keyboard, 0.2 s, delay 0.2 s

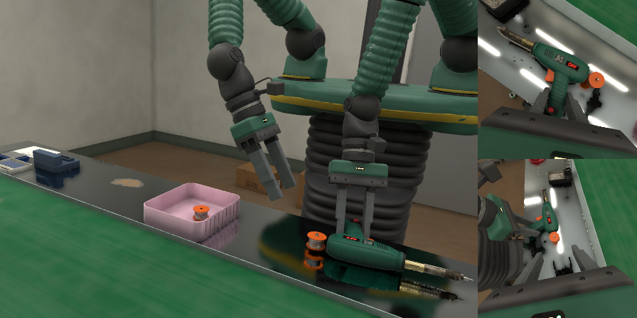R 97 258 677, 46 85 -25, -44 -3 -90, 68. L 250 354 688, -5 92 -39, -99 0 14, 38. Camera 373, 2 29 96, 100 -5 0

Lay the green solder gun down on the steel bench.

R> a31 r17 w18 i1 e4 j1 z6 L> x10
